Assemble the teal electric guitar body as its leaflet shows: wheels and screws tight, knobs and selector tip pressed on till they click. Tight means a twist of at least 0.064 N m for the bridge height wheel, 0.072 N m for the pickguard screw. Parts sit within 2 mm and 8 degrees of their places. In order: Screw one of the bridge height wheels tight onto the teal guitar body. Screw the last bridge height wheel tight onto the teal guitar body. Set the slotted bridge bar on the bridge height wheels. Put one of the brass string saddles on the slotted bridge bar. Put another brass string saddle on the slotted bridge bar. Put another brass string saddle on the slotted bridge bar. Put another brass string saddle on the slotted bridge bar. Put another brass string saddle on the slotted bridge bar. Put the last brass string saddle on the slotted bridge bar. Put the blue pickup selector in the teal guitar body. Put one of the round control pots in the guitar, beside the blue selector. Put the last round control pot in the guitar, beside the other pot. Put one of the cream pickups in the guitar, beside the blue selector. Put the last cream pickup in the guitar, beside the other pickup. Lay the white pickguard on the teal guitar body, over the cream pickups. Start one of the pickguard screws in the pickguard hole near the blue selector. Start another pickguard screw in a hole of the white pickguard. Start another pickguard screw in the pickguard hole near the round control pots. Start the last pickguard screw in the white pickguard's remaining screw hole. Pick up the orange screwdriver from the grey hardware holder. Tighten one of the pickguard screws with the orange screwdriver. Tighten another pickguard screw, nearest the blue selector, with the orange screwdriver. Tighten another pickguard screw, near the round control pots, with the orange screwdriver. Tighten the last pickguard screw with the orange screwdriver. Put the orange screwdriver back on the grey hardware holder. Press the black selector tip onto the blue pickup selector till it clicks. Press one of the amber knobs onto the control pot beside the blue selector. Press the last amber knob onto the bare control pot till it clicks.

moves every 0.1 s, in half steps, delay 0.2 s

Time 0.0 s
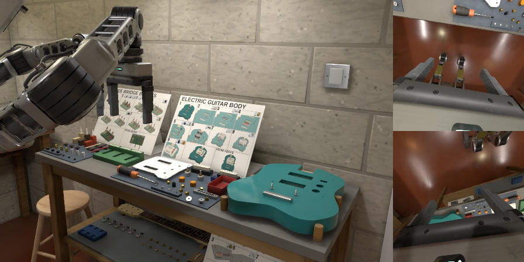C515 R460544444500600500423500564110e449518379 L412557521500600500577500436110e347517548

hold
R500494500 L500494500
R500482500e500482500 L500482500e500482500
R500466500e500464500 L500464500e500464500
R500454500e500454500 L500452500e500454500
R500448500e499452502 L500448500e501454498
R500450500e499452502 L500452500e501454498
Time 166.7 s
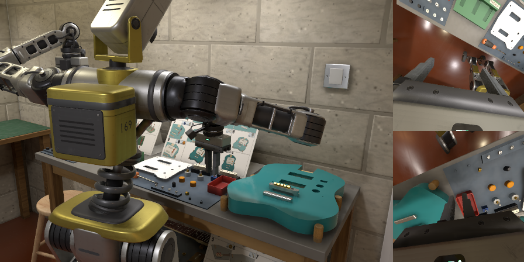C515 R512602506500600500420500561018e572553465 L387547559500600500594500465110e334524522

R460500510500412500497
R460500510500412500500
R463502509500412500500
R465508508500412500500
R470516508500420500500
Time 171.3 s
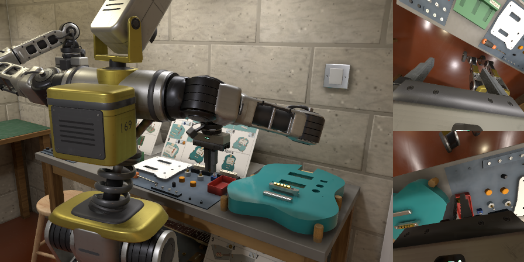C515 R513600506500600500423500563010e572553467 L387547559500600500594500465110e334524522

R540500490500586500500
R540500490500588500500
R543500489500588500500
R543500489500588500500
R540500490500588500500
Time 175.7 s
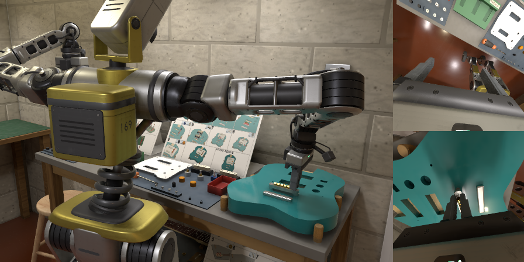C515 R575606489495599514442509419010e570523416 L387547559500600500594500465110e334524522

R499506502473500492500
R499504502479500493500
R502500501
hold
hold
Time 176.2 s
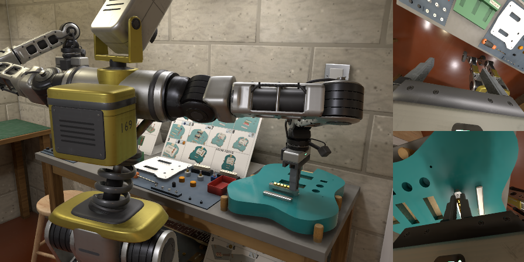C515 R575607489500600500443500418010e572528421 L387547559500600500594500465110e334524522

R500502500500500500514
R500500500500500500507
R497496501
R492480507500494500500
R482464516500486500500
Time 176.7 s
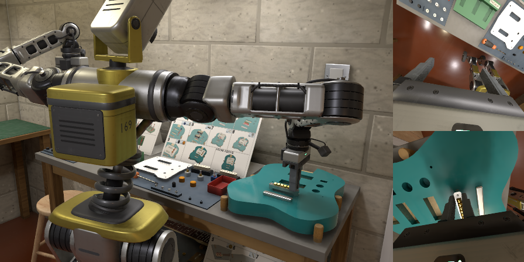C515 R575607489500600500443500418017e572528421 L387547559500600500594500465110e334524522

R458472538500470500500
R437492557500452500500
R427500568500444500500
R427500568500442500500
R425500567500442500500
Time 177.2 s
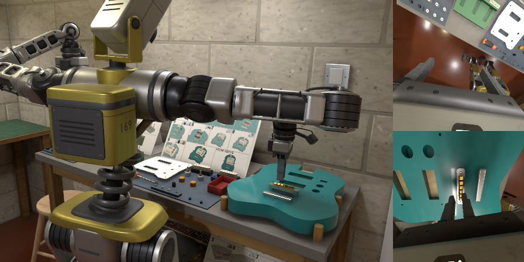C515 R564602498500600500467500405017e574533426 L387547559500600500594500465110e334524522

R425500567500444500500
R425500567500444500500
R427500568500444500500e485540594
R427500568500444500500
R425500567500444500500
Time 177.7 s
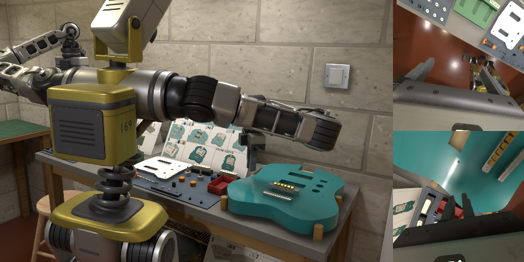C515 R544602517500600500521500402017e575551449 L387547559500600500594500465110e334524522

R424502564500444500500
R428504566502444501500
R432516563502446501500
R440532554500452500500
R461548533500470500500
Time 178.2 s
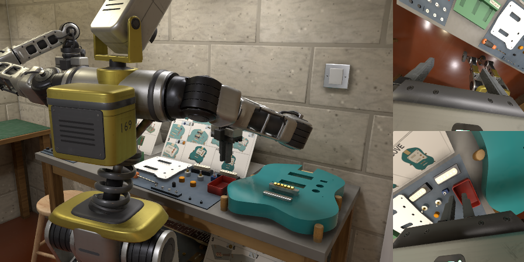C515 R524602536500600500568500427017e566558475 L387547559500600500594500465110e334524522

R484552515
R498536504
hold
R500500500
hold
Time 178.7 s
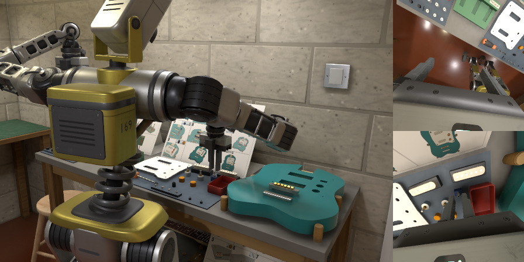C515 R517613542500600500581499441017e559563484 L387547559500600500594500465110e334524522

hold
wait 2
R500514500
R500528500500502500500
R498530499
R498524499
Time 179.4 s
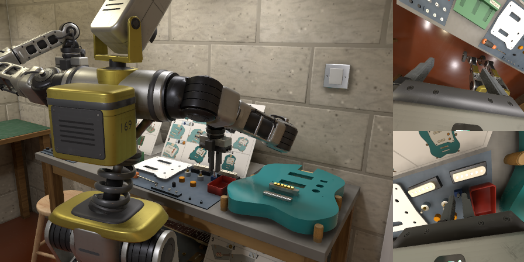C515 R517615542500600500580500440017e559563484 L387547559500600500594500465110e334524522

R500514500
hold
hold
R500500500500500500483
hold
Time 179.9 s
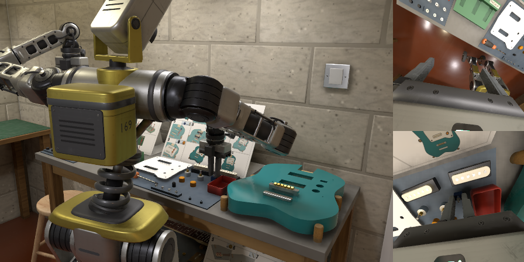C515 R517619542500600500580500440017e559565483 L387547559500600500594500465110e334524522

hold
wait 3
R500470500
R500438500
R504414500
R513408495
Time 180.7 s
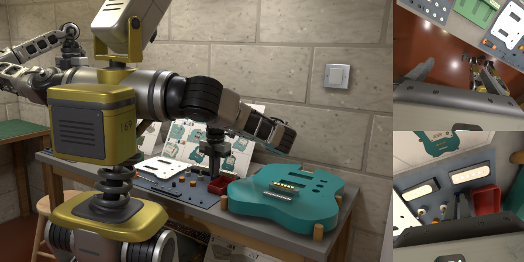C515 R517617542500600500580500440007e559564483 L387547559500600500594500465110e334524522

R544428485
R575458475
R592482472
R597496470500498500500
R600500469
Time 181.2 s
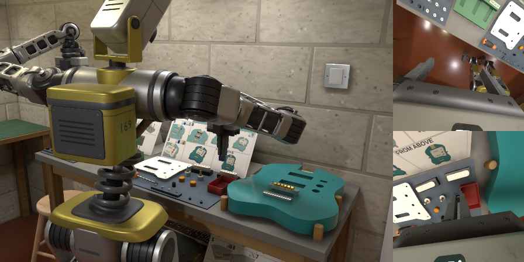C515 R526597539500600500580500440007e565556480 L387547559500600500594500465110e334524522

R602500470
R600500469500498500500
R598500468
R600500469
R600500469
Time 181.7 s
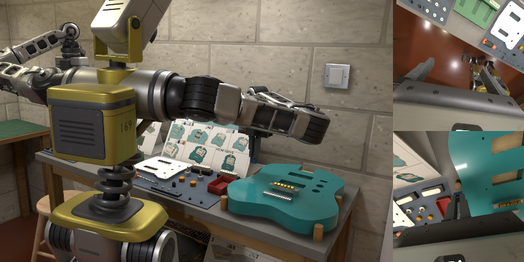C515 R553597530500600500581500441007e574550461 L387547559500600500594500465110e334524522

R600500469
R600500469501498498500
R598500468
R598500468498498499500
R600504469
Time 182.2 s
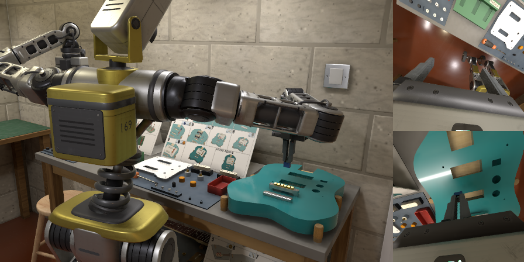C515 R581597521500600500581500442007e576545449 L387547559500600500594500465110e334524522

R594510473
R565528479
R533544491
R512534497
R503512499
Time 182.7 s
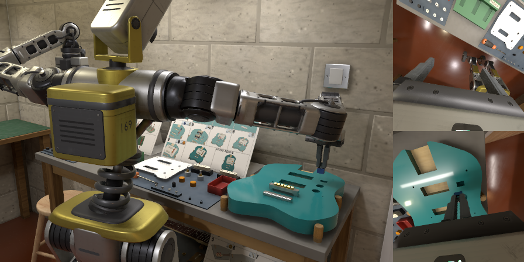C515 R605599513500600500582500443007e576544447 L387547559500600500594500465110e334524522

hold
hold
hold
hold
hold
hold
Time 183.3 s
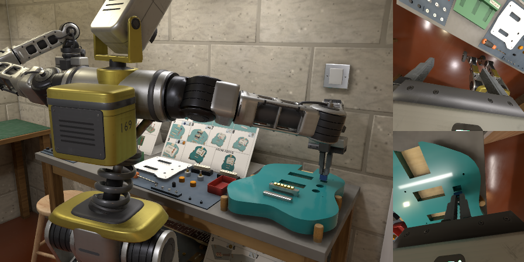C515 R607604513500600500582500443007e576545448 L387547559500600500594500465110e334524522

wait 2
R506504511502500501500
R511510518502502501500
R509512515
R505512504
R500512500
R498510499
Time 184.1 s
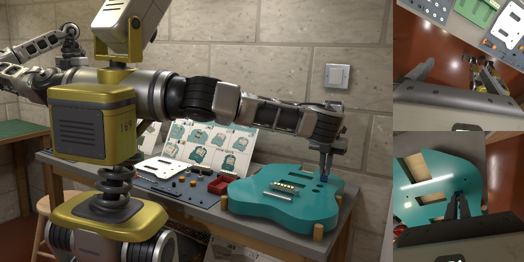C515 R608606516500600500581501442007e576547451 L387547559500600500594500465110e334524522

R500506500
hold
hold
hold
R500510500
R500520500
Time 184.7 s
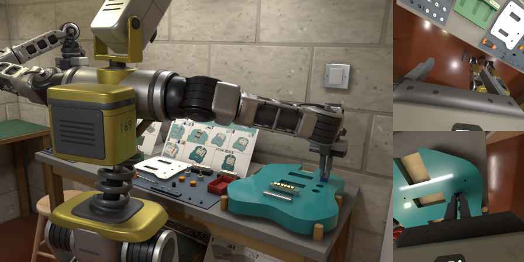C515 R608607515500600500581500442007e575547451 L387547559500600500594500465110e334524522

R500522500
R500514500
R500508500
hold
hold
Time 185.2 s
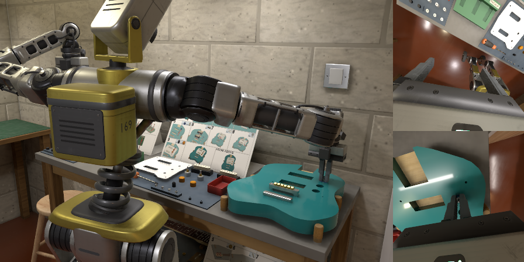C515 R608611516500600500581500442007e575549452 L387547559500600500594500465110e334524522

hold
hold
R500500500500500500514
R500500500500500500508
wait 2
R500486500
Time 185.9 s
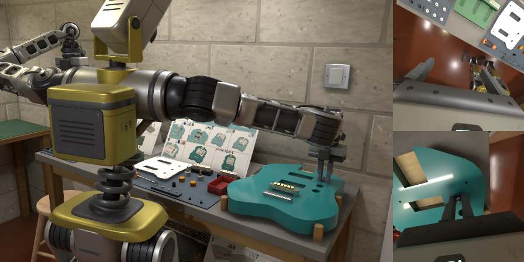C515 R608612516500600500581500442015e575549452 L387547559500600500594500465110e334524522

R498460499
R477448507
R443458520
R417478528
R407492530500502500500
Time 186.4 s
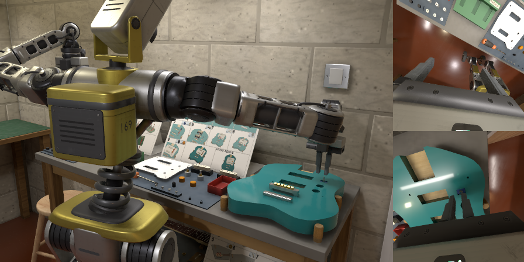C515 R605604517500600501581500442015e576547450 L387547559500600500594500465110e334524522

R403498528e499502511
R403500530e498504519
R402500532
R402502532499502502500
R404500531
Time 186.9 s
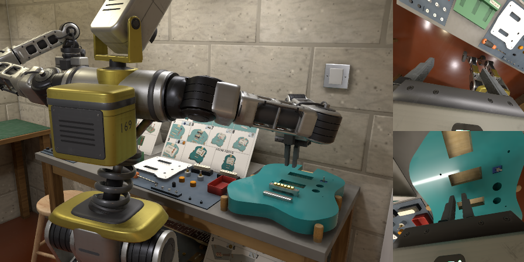C515 R579602525501600501581500441015e576547452 L387547559500600500594500465110e334524522

R404500533
R402500532500500500504
R403500530
R403500530
R403500530499502502500
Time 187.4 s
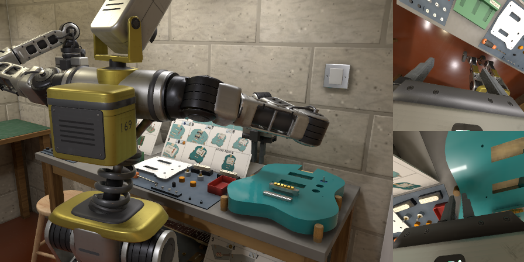C515 R552602534500600500580500440020e573552463 L387547559500600500594500465110e334524522

R404500531
R404500533
R403500530
R403500530502502501503
R403500530
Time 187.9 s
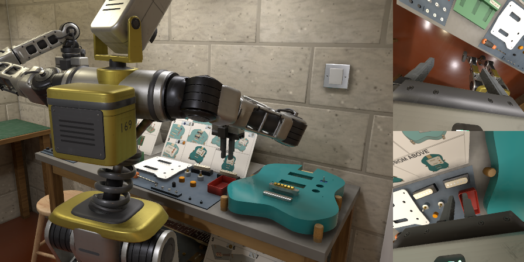C515 R525602543500600500580500440019e564557480 L387547559500600500594500465110e334524522

R404500533500502500495
R407508530
R411522527
R431538521
R464552512
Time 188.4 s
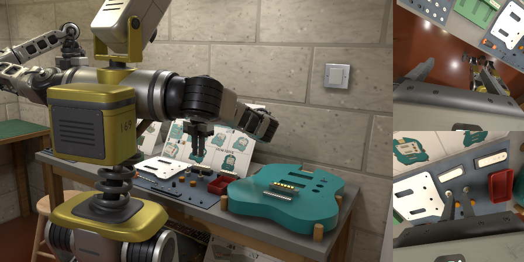C515 R499603551500600500579500438018e549561498 L387547559500600500594500465110e334524522

R489546504
R499524502
hold
hold
hold
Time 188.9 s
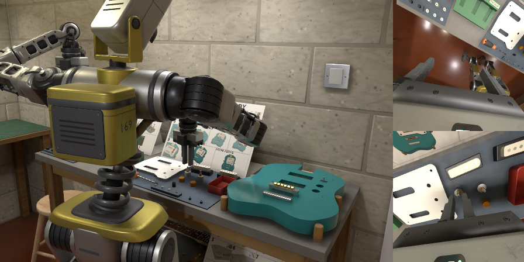C515 R492613553500600500579500438018e541565501 L387547559500600500594500465110e334524522

hold
R500514500
R500530500
R500532500
R500524500
R498514499
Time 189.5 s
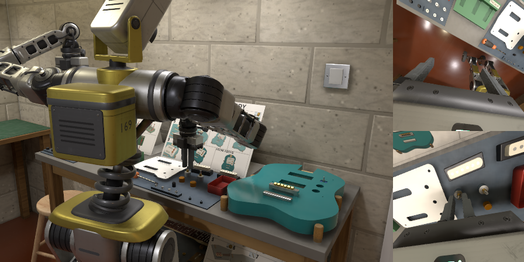C515 R492617553500600500579500438018e541566501 L387547559500600500594500465110e334524522

hold
hold
R500500500500500500482
hold
hold
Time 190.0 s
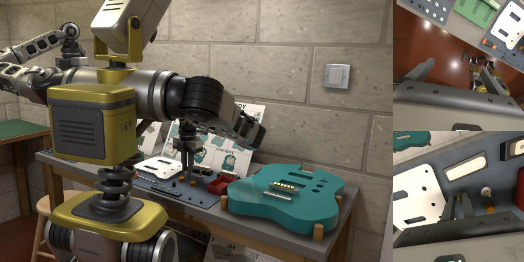C515 R492619553500600500579500438018e540567500 L387547559500600500594500465110e334524522

hold
hold
hold
R500470500
R502436501
R505412498
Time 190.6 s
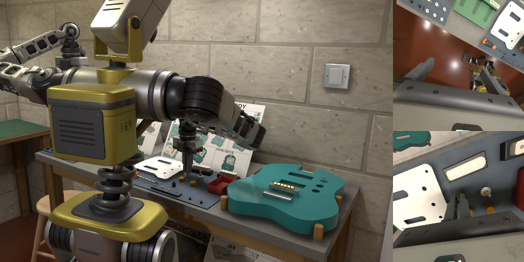C515 R492619553500600500579500438008e540567500 L387547559500600500594500465110e334524522

R514408493e523448513
R544430481e548446491
R574458468e569454464
R592482458e577464443
R595496455e570476433
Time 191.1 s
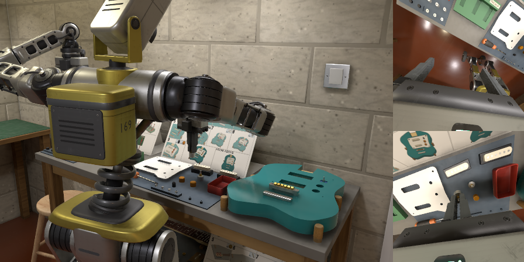C515 R499598550500600500579500438008e547557501 L387547559500600500594500465110e334524522

R595500455
R595500455
R597500456
R596500458
R594500457
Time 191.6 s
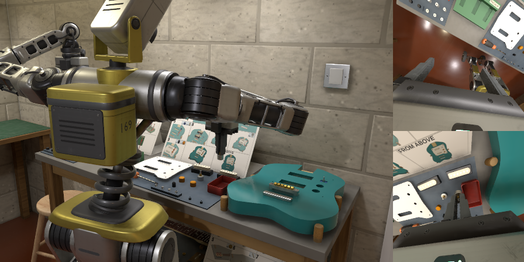C515 R525597538500600500579500438008e566550482 L387547559500600500594500465110e334524522

R595500455
R597500456
R597500456
R597502456
R597500456
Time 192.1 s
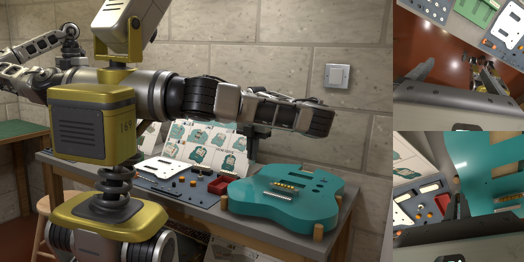C515 R551596526500600500579500438008e575546460 L387547559500600500594500465110e334524522

R595500455
R595500455
R596500458
R596500458
R595502455
